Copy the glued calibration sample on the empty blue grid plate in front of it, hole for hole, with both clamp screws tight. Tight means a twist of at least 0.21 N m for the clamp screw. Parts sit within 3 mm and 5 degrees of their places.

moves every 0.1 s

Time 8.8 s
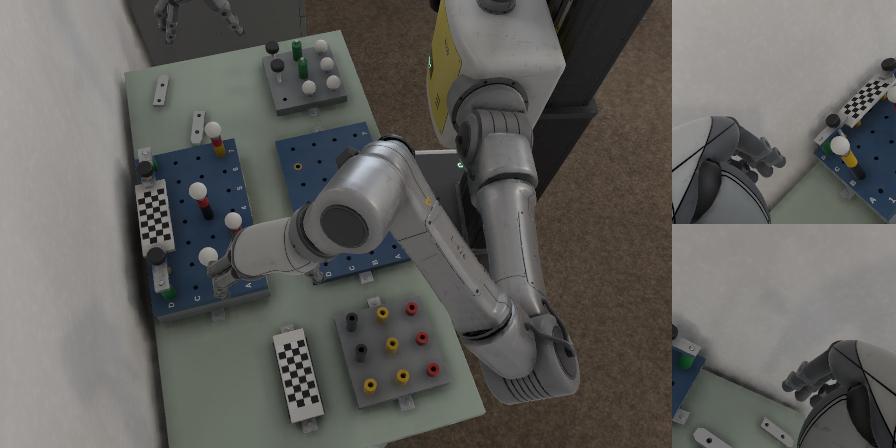C562 R441672437500600500400500496103t509490633i525612635m507613635r489613631e475636524 L478666321500600500600500504104t509510633i525388635m507387635r489387631e563674294

R501499501 L501499501
R501498501 L501498501
R501494501e499496499 L501494501e500494500
R501489501e499490499 L501488501e500489500
R502484501e499485499 L502483502e500484500
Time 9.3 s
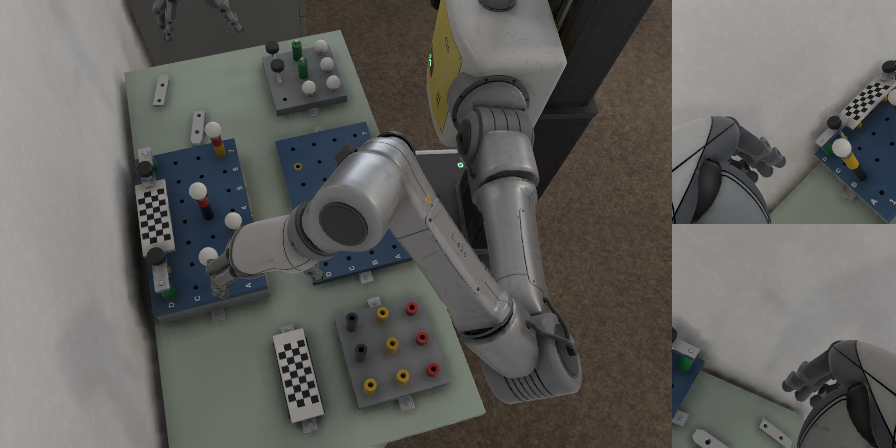C562 R441669437500600500400500496103t509490633i525612635m507613635r489613631e475634524 L478664320500600500600500504104t509510633i525388635m507387635r489387631e563672294

R502480501e499482499 L502480502e500480500
R501475501e500478498 L501475501e500476500
R501471501e501477498 L501471501e500472501
R501476501e500480498 L501476501e500476501
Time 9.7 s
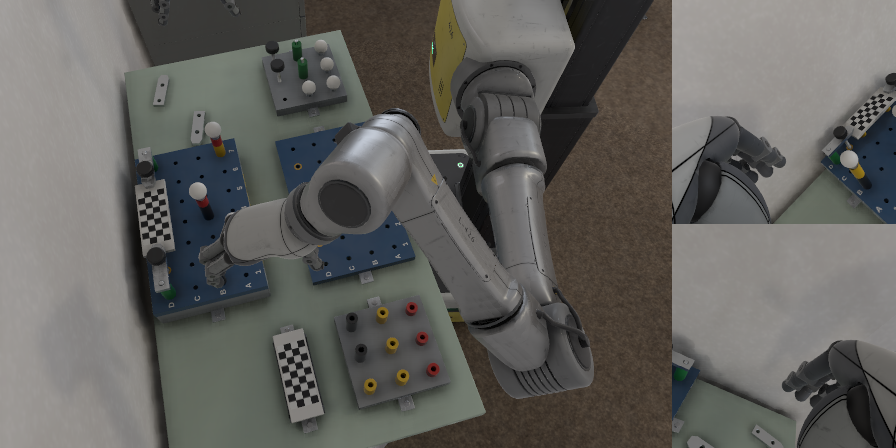C562 R441659437500600500400500496103t509490633i525612635m507613635r489613631e475624523 L478654321500600500600500504104t509510633i525388635m507387635r489387631e563662294

R501480501e499482499 L501479501e500480500
R501480501e499481499 L501479501e500480500
R501478501e499480499 L501478501e500478500
R501477502e499479499 L502477501e500478500
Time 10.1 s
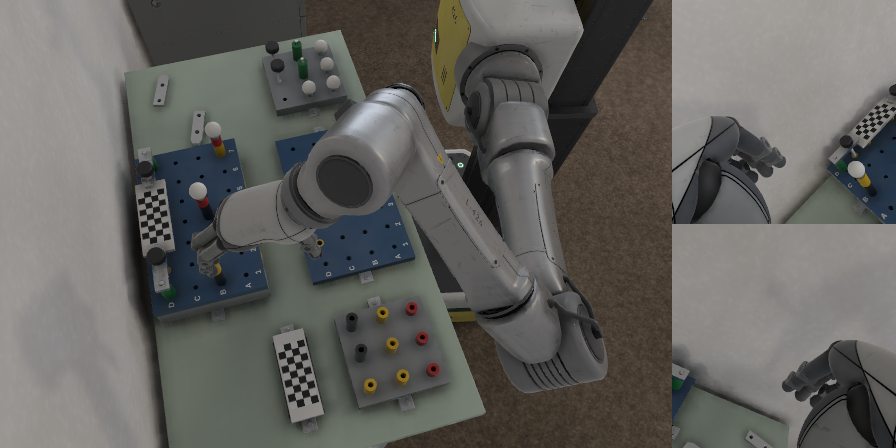C562 R441650437500600500400500496103t509490633i525612635m507613635r489613631e475616523 L478645320500600500600500504104t509510633i525388635m507387635r489387631e563653294

R501478502e499479499 L502477502e500478500
R501477501e499479499 L501477502e500477500
R502477501e499479499 L501477501e500477500
R502478501e499479499 L501477501e500478500
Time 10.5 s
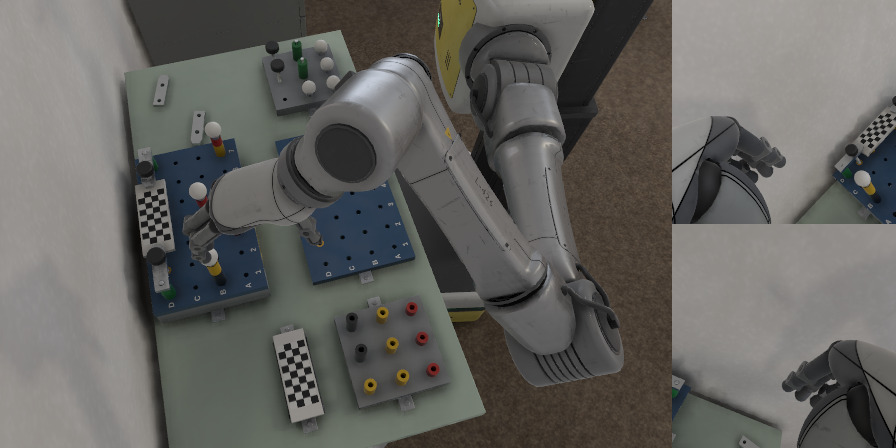C562 R441641437500600500400500496103t509490633i525612635m507613635r489613631e475606523 L478636321500600500600500504104t509510633i525388635m507387635r489387631e563643294

R501478501e499479499 L502477501e500478500
R501476502e500478499 L502476501e500477500
R501477502e500479499 L501477501e500477500
R501479501e499481499 L501479502e500478500
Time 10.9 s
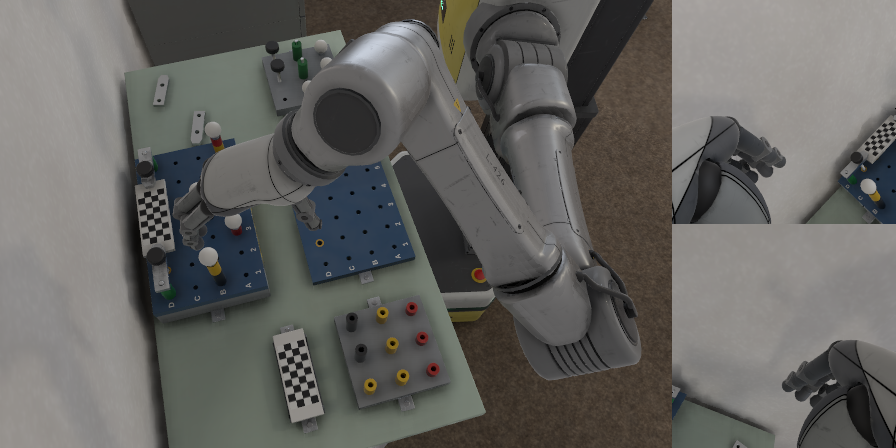C562 R441631437500600500400500496103t509490633i525612635m507613635r489613631e476596524 L478625320500600500600500504104t509510633i525388635m507387635r489387631e563634294

R501480501e499481498 L501479502e500479500
R501479501e499481499 L501479501e500480500
R502478501e499481499 L502478501e500479500
R502479501e499481499 L502478501e500479500
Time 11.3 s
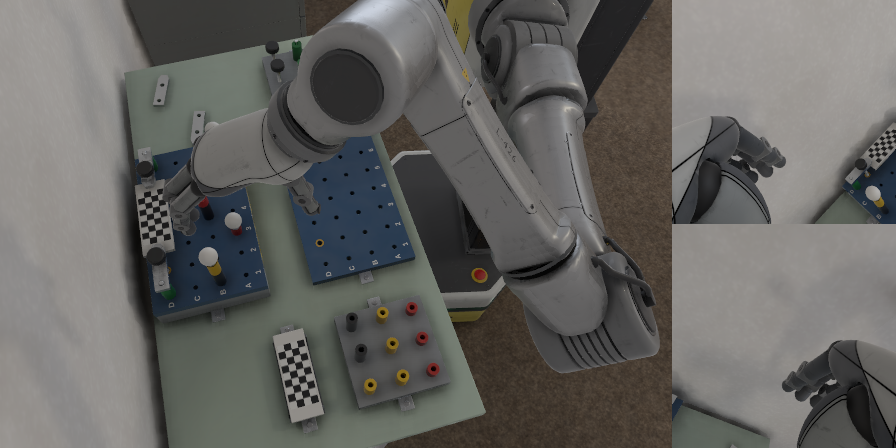C562 R441622437500600500400500496103t509490633i525612635m507613635r489613631e475588524 L478617320500600500600500504104t509510633i525388635m507387635r489387631e563625294

R501481502e499481499 L501480501e500480500
R501485502e498483500 L501485502e500485499
R501490501e498489499 L501490502e500490499
Le500495500
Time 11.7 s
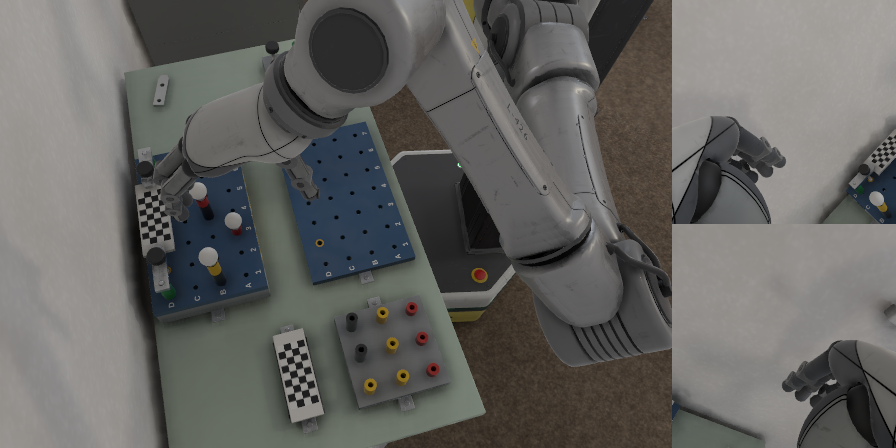C562 R441616437500600500400500496103t509490633i525612635m507613635r489613631e475580524 L478610321500600500600500504104t509510633i525388635m507387635r489387631e563619294

hold
hold
hold
hold
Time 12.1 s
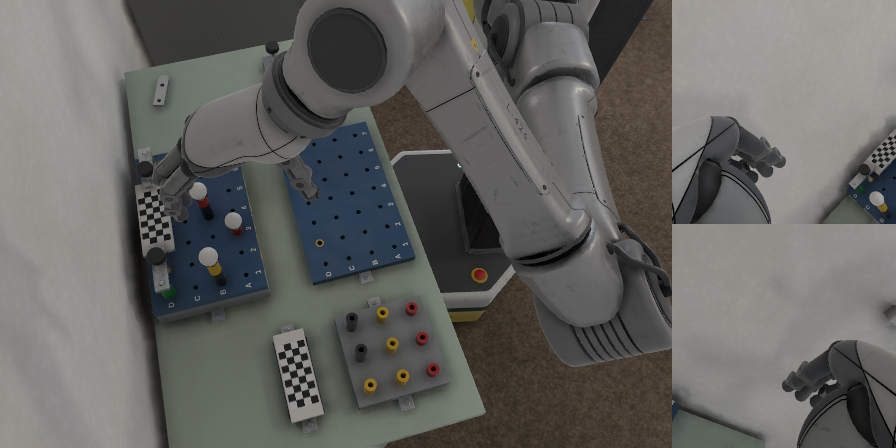C562 R441616437500600500400500496103t509490633i525612635m507613635r489613631e475580524 L478610321500600500600500504104t509510633i525388635m507387635r489387631e563618294

B497502502
B490509509
B480519519
B470528527
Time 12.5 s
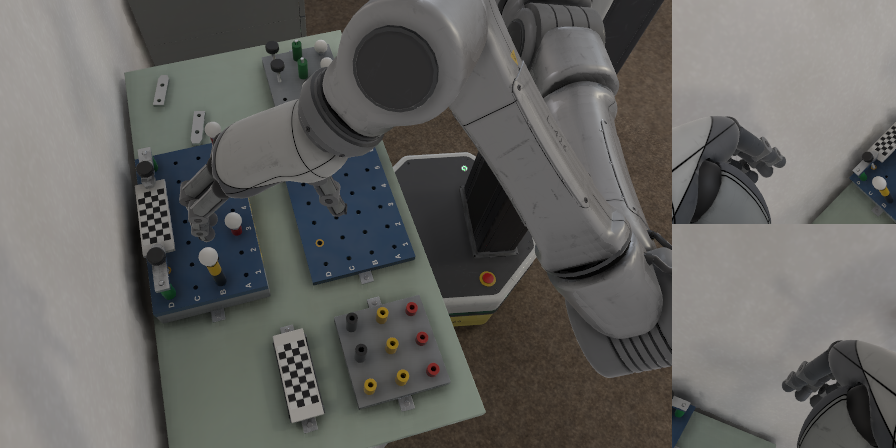C562 R447616428501600500400501492103t509490633i525612635m507613635r489613631e478580517 L488610313501600500600499508104t509510633i525388635m507387635r489387631e572619289

B461535534
B457538538
L503499500 B456539540
B457538539
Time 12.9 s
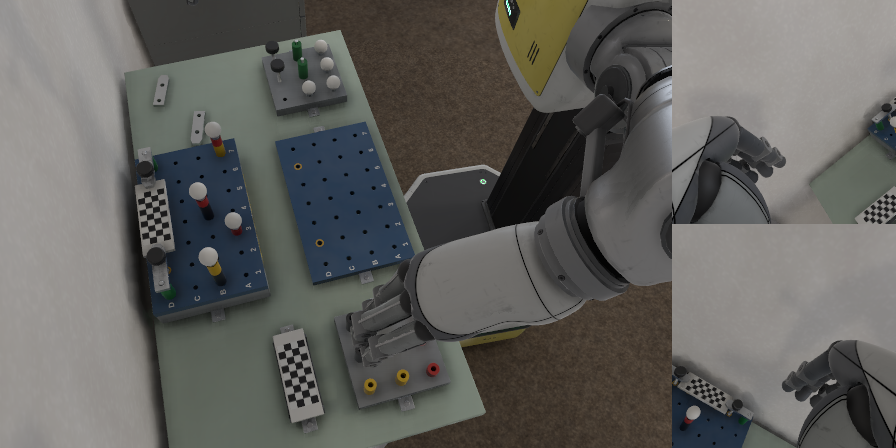C562 R472615395500600501402500481103t509490633i525612635m507613635r489613631e489580490 L526611285500600501598500519104t509510633i525388635m507387635r489387631e608619274

B461534535
B470527527
B479519519
B490509510
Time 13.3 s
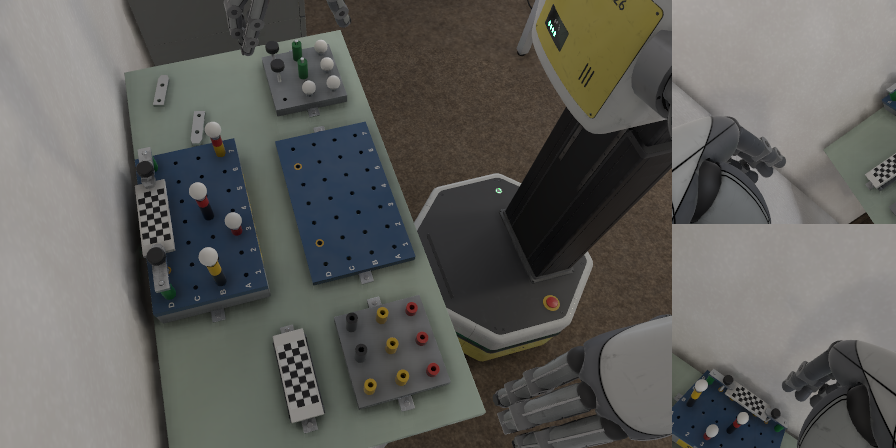C562 R489615377500600501403500474103t509490633i525612635m507613635r489613631e500580471 L550610272500600501597500526104t509510633i525388635m507387635r489387631e637618266

hold
hold
hold
hold
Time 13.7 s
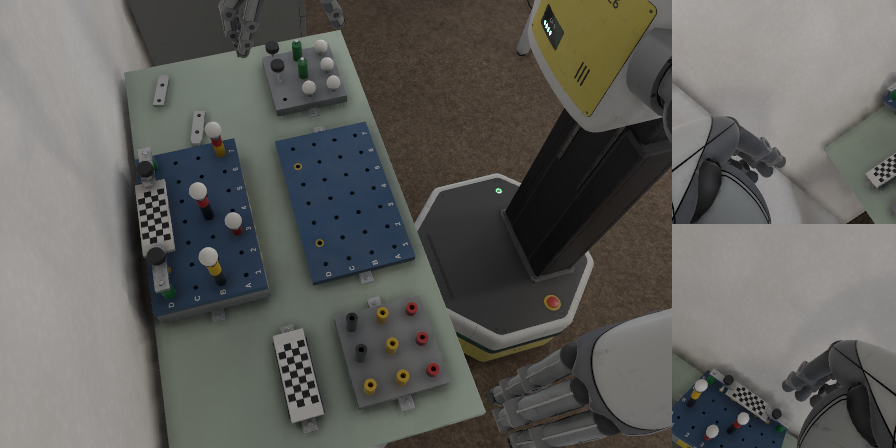C562 R486616378501600500403501474103t509490633i525612635m507613635r489613631e501580470 L549610273500600500596500526104t509510633i525388635m507387635r489387631e638618265

hold
hold
hold
hold
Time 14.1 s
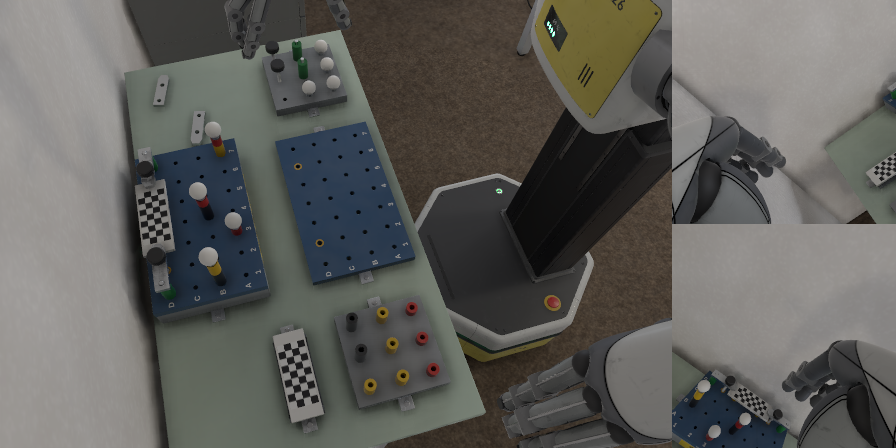C562 R488616377500600500403500474103t509490633i525612635m507613635r489613631e501580469 L550610272500600500596500526104t509510633i525388635m507387635r489387631e639618265

R500499502
L502499501r500505501
Lr499529498
R502499501 Li501500500r499563474
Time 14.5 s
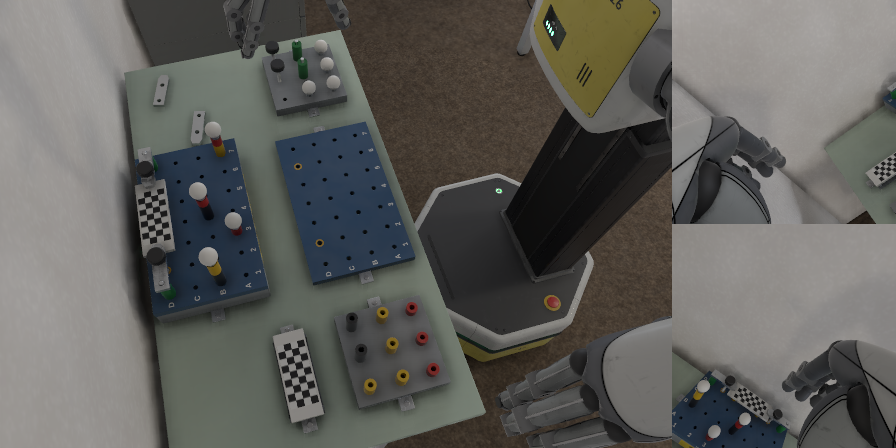C562 R488616377500600500403500474103t509490633i525612635m507613635r489613631e501580469 L550610272500600500597500526104t509510633i525388635m507387635r487410631e638619265

Lr500559447
Lr505531451
Lr501506473
Lr500502491
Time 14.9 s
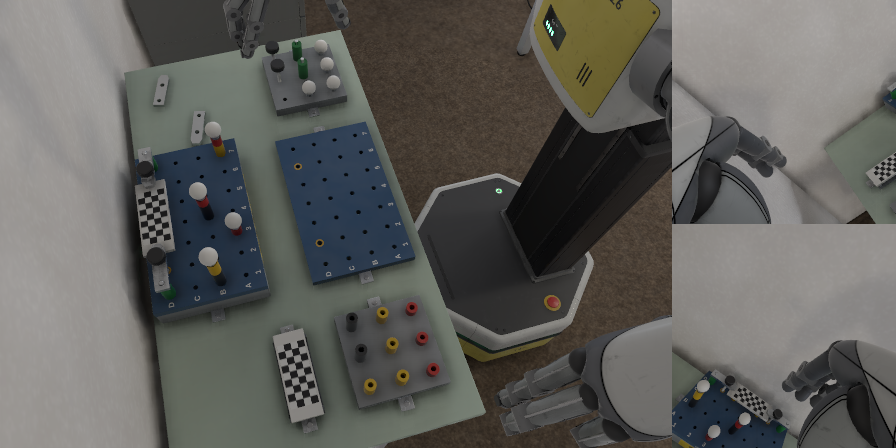C562 R488616377500600500403500474103t509490633i525612635m507613635r489613631e501580469 L550610272500600500596500526104t509510633i526388635m507387635r489457576e638619265

Lr500500494
Lr500499496
Rr500495501
Rr499471498
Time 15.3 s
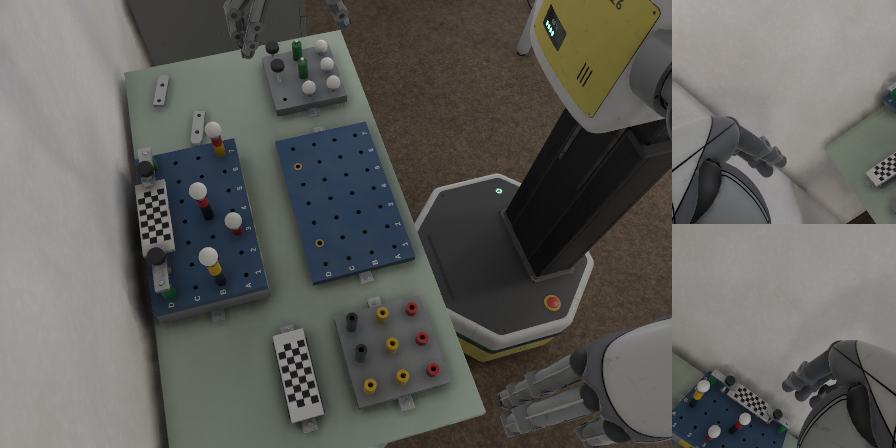C562 R488616377500600500403500474103t509490633i525612635m507613635r489609632e501580469 L550610272500600500596500526104t509510633i526388635m507387635r489457571e638619265

Ri501500500r499437474
Rr500441447
Rr504469450
Rr501494473
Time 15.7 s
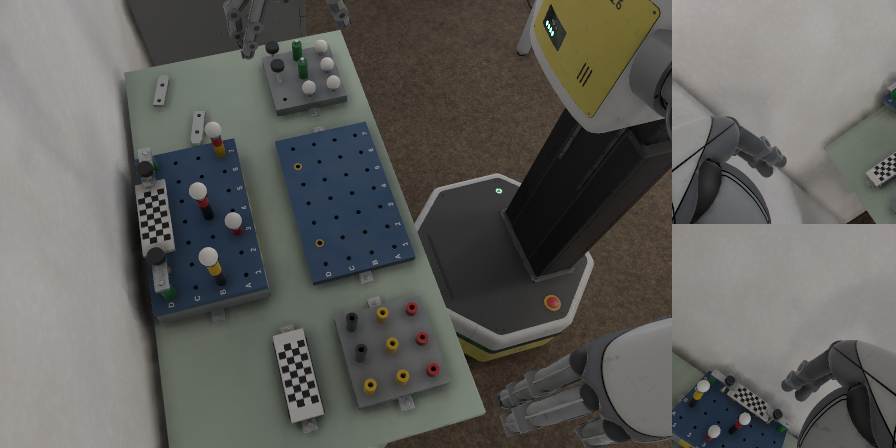C562 R488616377500600500403500474103t509490633i526612635m507613635r489543579e501580469 L550610272500600500597500526104t509510633i526388635m507387635r489457571e638619265

Rr501498492
Rr500500494
Rr500501496
R503501501499500499500
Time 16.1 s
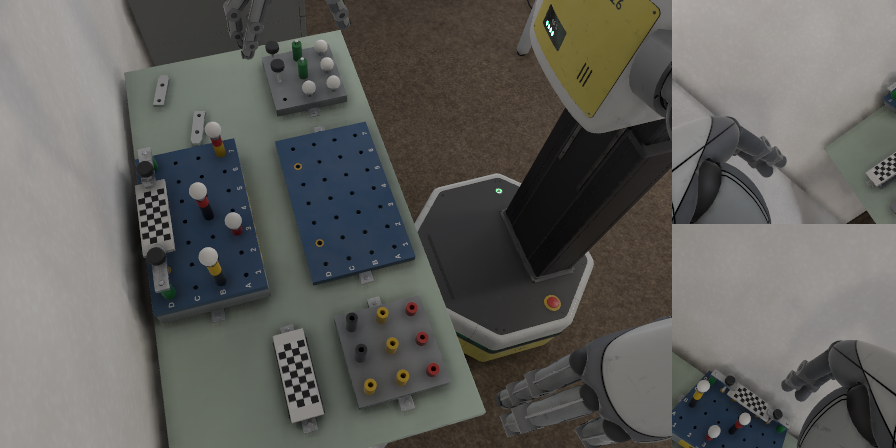C562 R488616377500600500403500474103t509490633i526612635m507613635r489543572e501580469 L550610272500600500596500526104t509510633i526388635m507387635r489457571e638619265

R507503500497499496500
R511505498495498493500e497506504
R515507497493497489500e497507506
R521507496491497486500e495510508
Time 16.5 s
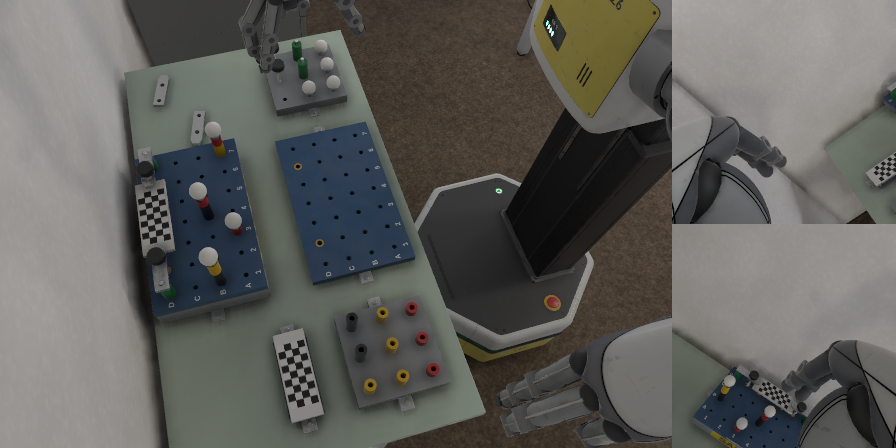C562 R494618375513599492405510470103t509490633i526612635m507613635r489543572e500582471 L550610272500600500597500526104t509510633i526388635m507387635r489457571e638619265

R526506495488497482500e494513511
R531504494486498478500e493517514
R535500494484499474500e493519515
R538493494482500470500e494519519
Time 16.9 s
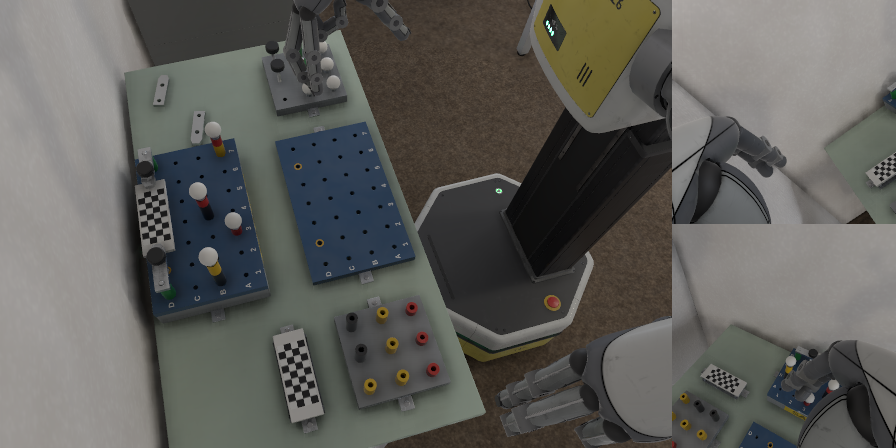C562 R509619371544585473413534463103t509490633i526612635m506613635r489543572e497588477 L550610272500600500597500526104t509510633i526388635m507387635r489457571e638619265

R538484496480501466500e494522521
R537475498479504462500e494526523
R531465500479507459500e495528524
R521456503479509455500e496530526
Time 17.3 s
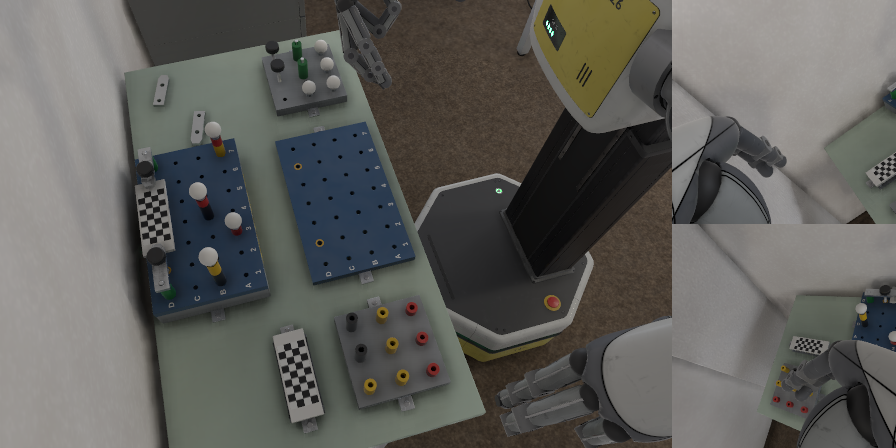C562 R524605368577538449438564454103t509490633i526612635m506613635r489543572e496597487 L550610272500600500597500526104t509510633i526388635m507387635r489457571e638619265

R508448506480511451500e498529528
R491444510481514447500e500530528
R473445514483517444500e502531530
R454452518485519442500e504531530
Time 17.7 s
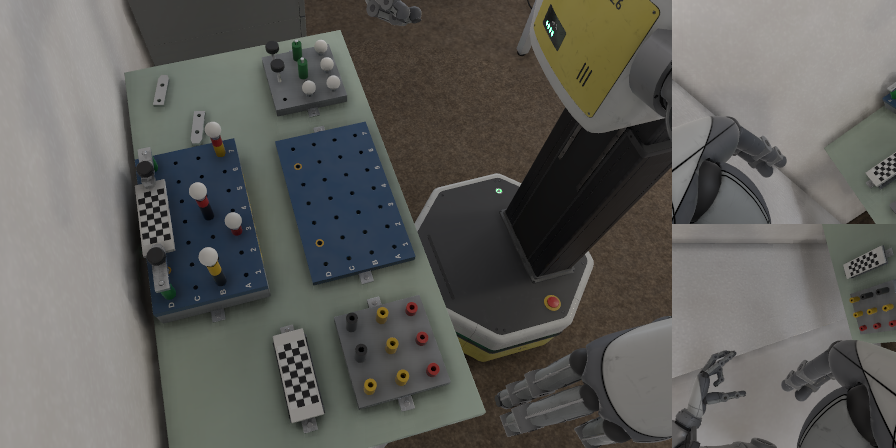C562 R517579371563464431485582444103t509490633i526612635m506613635r489543572e496607500 L550610272500600500597500526104t509510633i526388635m507387635r489457571e638619265

R436463523487521440500e506532530
R422480528490522439500e508532530
R413501532493523437500e510531529
R409525536496524436500e512529531
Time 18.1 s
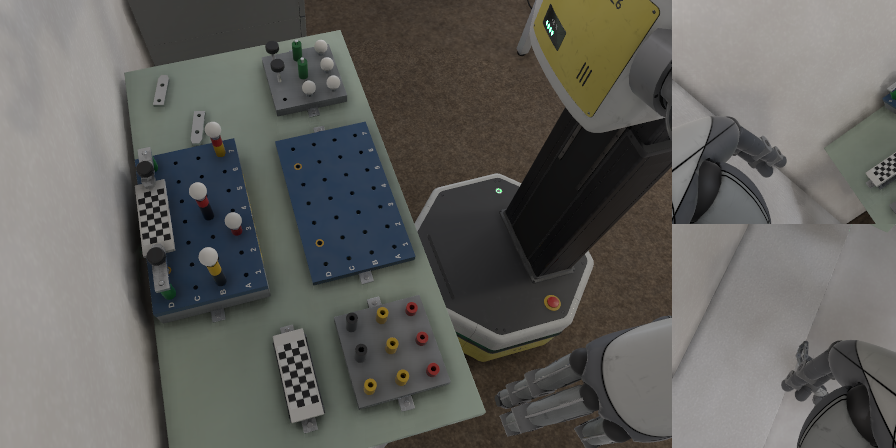C562 R480573383487431428535564432103t509490633i526612635m506613635r489543572e500618513 L550610272500600500597500526104t509510633i526388635m507387635r489457571e638619265

R412549540499524436500e514525529
R422571544501524437500e517521529
R438588547504524439500e517518528
R457602549507522440500e518519526
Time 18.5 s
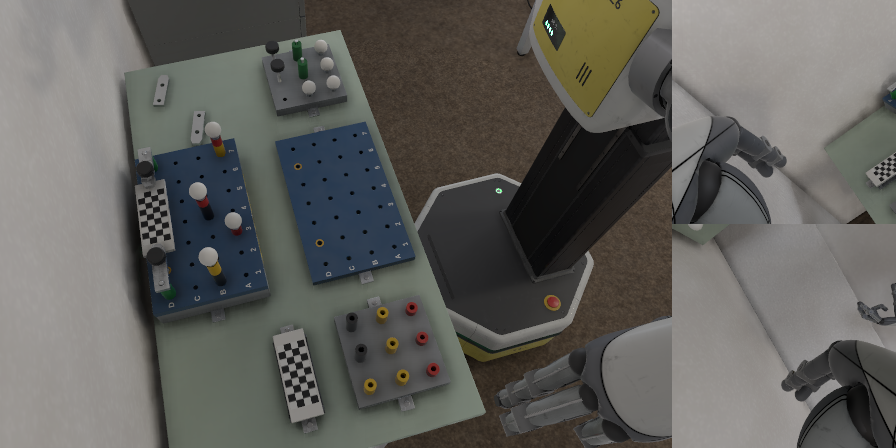C562 R445607402419481444551525418103t509490633i526612635m506613635r489543572e507627526 L550610272500600500597500526104t509510633i526388635m507387635r489457571e638619265

R479610550509521441500e518514524
R495607553510520445500e518510522
R504596556511519450500e518506521
R512582556510517455500e516505517
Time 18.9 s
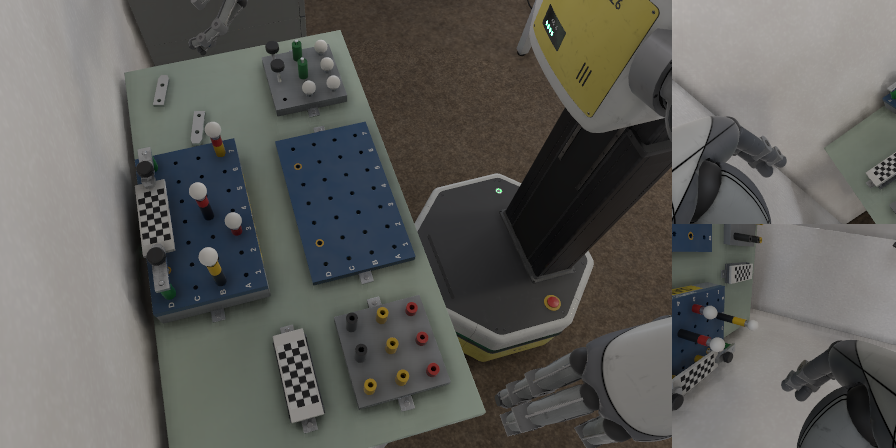C562 R443654425420553471536502407103t509490633i526612635m506613635r489543572e515632537 L550610272500600500597500526104t509510633i526388635m507387635r489457571e638619265

R520571553509515458500e514502514
R527560547508513461500e514499514
R533551542508511465500e511501510
R536540537507509468500e512501511
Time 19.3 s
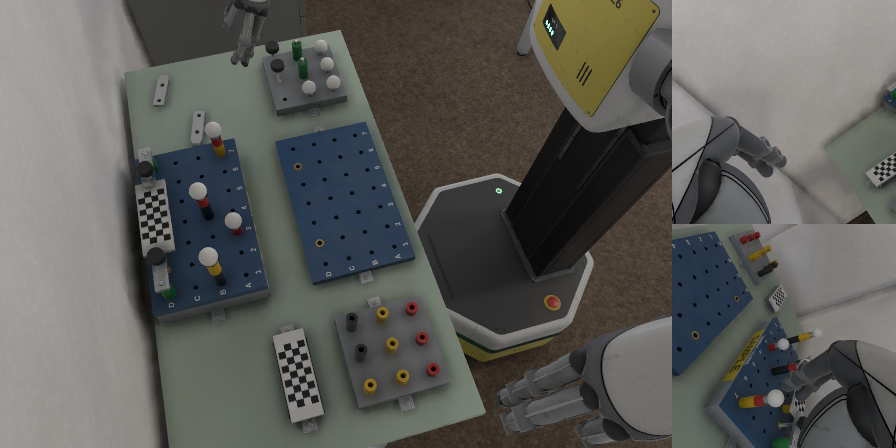C562 R457680446456589490519498402103t509490633i526612635m506613635r489543572e523633544 L550610272500600500597500526104t509510633i526388635m507387635r489457571e638619265

R537531532506507471500e510499509
R534523526505505475500e508500507
R531516520504504479500e506500505
R526511517503503483500e506501505
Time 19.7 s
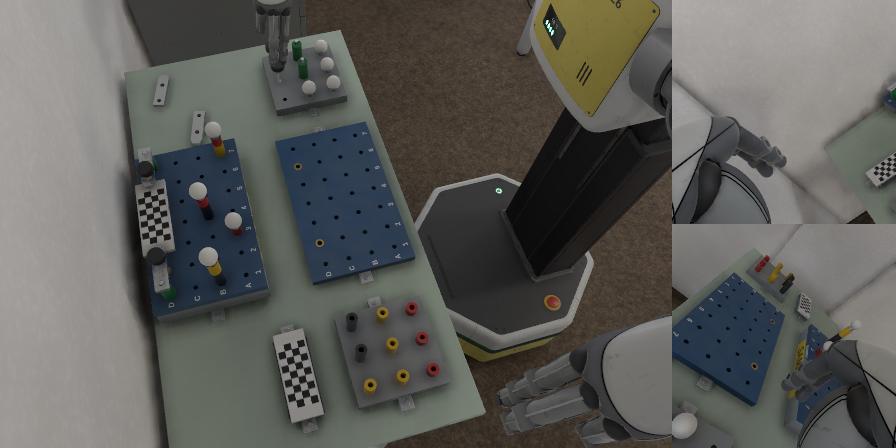C562 R472690456488599498511499401103t509490633i526612635m506613635r489543572e527633548 L550610272500600500597500526104t509510633i526388635m507387635r489457571e638619265

R520508513502502487500
R514505508501501490500
R508501504501501495500
R504500502501500498500
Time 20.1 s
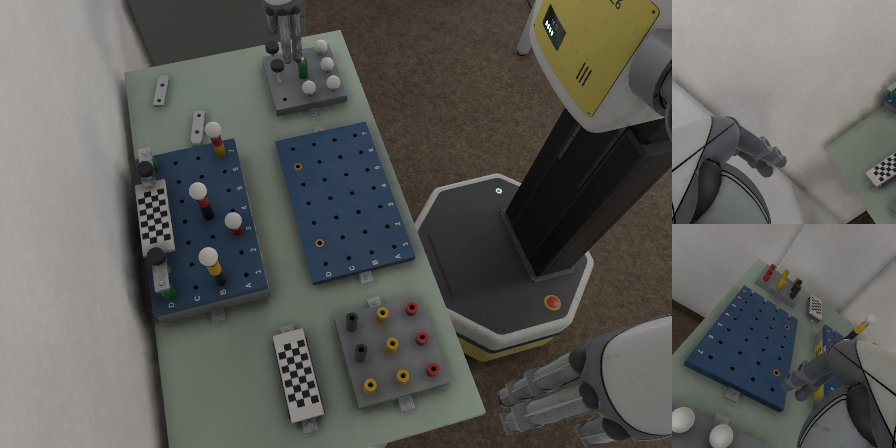C562 R477693459500600500509500400103t509490633i526612635m506613635r489543572e529633550 L550610272500600500597500526104t509510633i526388635m507387635r489457571e638619265

hold
R500499500
hold
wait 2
R502498501
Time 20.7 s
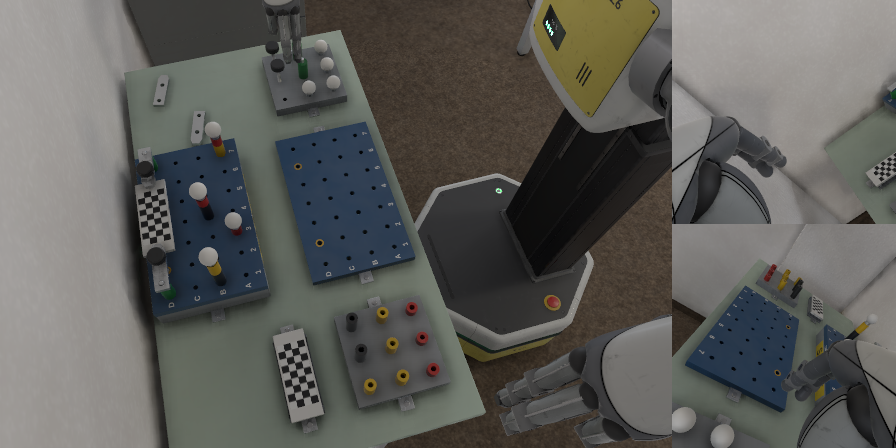C562 R477693459500600500509500400103t509490633i526612635m506613635r489543572e529633549 L550610272500600500597500526104t509510633i526388635m507387635r489457571e638619265

hold
hold
L502499502t500498501i500501500
L504499509500503500500t501494501i500504501m500504500
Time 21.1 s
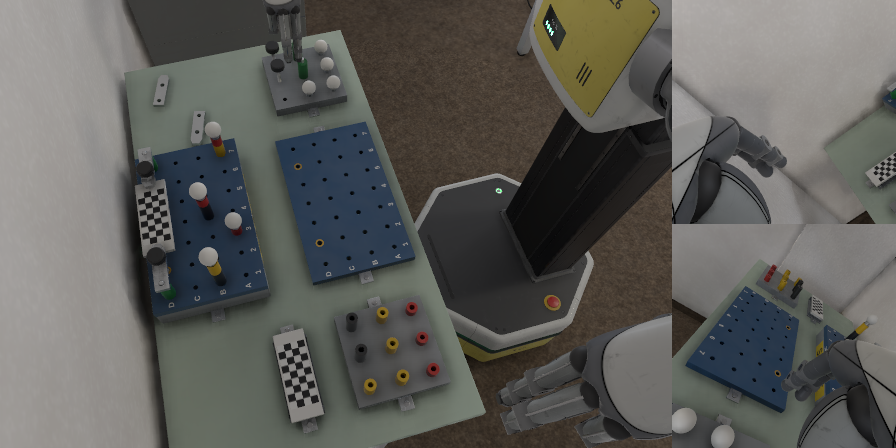C562 R478692459500600500509500400103t509490633i526612635m506613635r489543572e529632550 L550610273500600500597500526104t509509633i526389635m507388635r489457571e638619265

L506500517500506500500t501491501i500507501m500507500
L509501526500509500500t502491500i500510500m500510500
L509503535500512500500i500510500m500510500
L504509542500515500500i500509499m500510500
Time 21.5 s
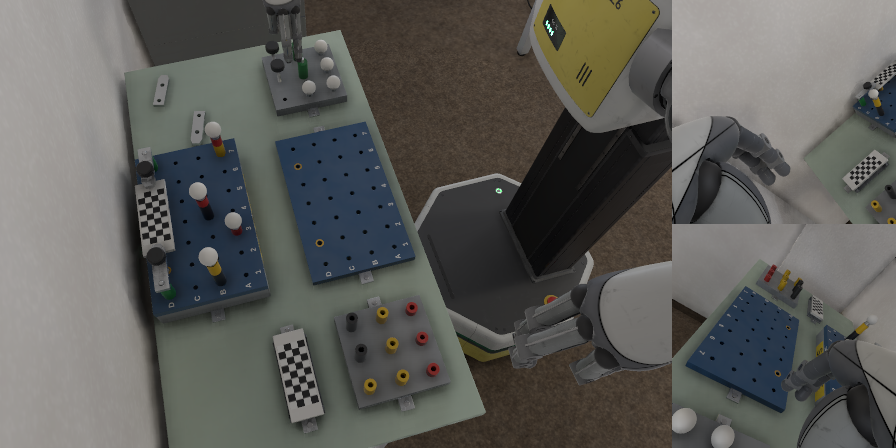C562 R478692459500600500509500400103t509490633i526612635m506613635r489543572e529632550 L553612285500600499599500511081t511498634i526401636m506400635r489457571e638622265

L497515546501518500500t501497499i500509500m500510500
L487521544501519500500t501493500i500510500m500511500
L477526537501519500500t502491500i500510500m500511500
L470531529501518500500t502490500i500511500m500511500
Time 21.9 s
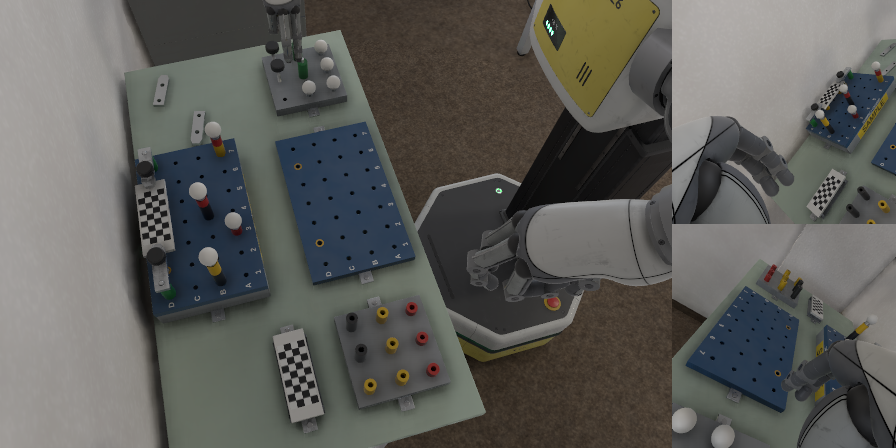C562 R478692459500600500509500400103t509490633i526612635m506613635r489543572e529633550 L545622302501600499599499483060t512490634i526414635m506414635r489457571e636620265

L468534524501518500500t502490500i500511500m500510500
L468537519501519501500t502489500i500505500m500505500
L469539515501519502500t502490500i500505500m500505500e481496498
L471542512501518502500t500501500i500502500m500501500e469523493
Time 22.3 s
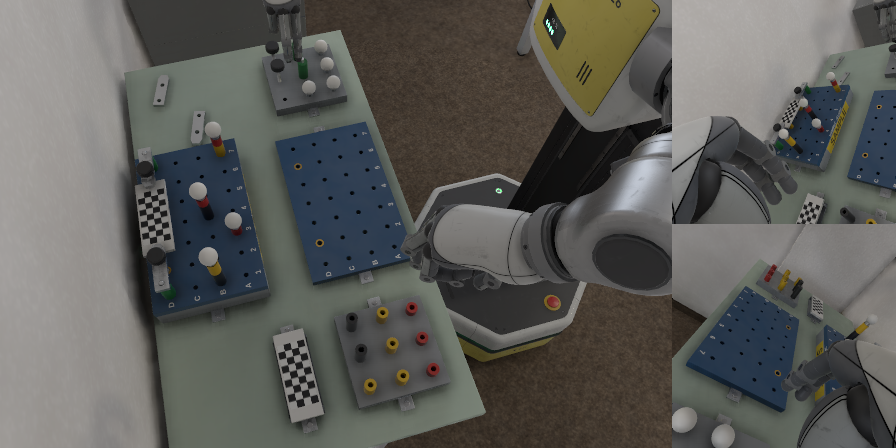C562 R478692460500600500509500400103t509490633i526612635m506613635r489543572e529632550 L531638310502600499590498457039t514478634i526423636m506423635r489457571e631613265

L472545511502519501500t500495499i499506499m500505499r500500499e462542492
R501500499 L475548509501519501500t500499500i500501500m500501500r500500499e464548495
L480549507500518501500t501496500m500502500r500500501
L485551507500518501500t500497500r500500501
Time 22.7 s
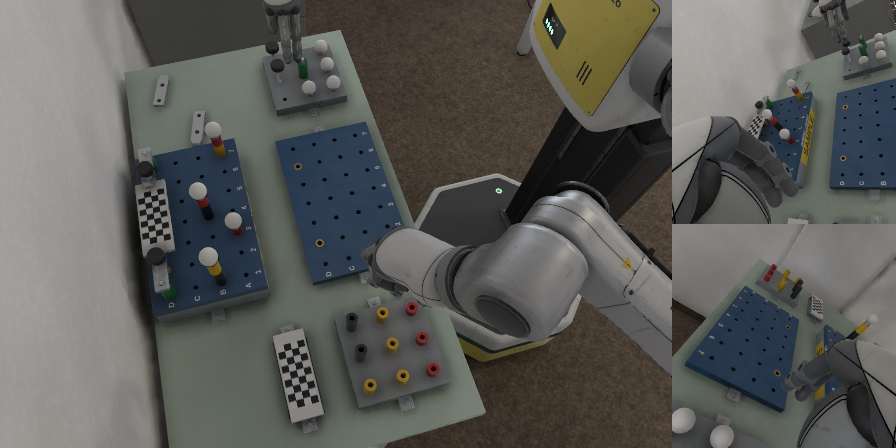C562 R477692459500600500509500400103t509490633i526612635m506613635r489543572e529632549 L521659313501600500575499433035t514476634i526425635m506425635r489457571e616631263

L488551506500518501500t500493499i500504499m500504499r500500499
L491550504500518501500t501484497i499509498m500508498r500500497
L494548503500517501500t500500501i500499500m500499500r500500501
L497541502500515501500r500500501
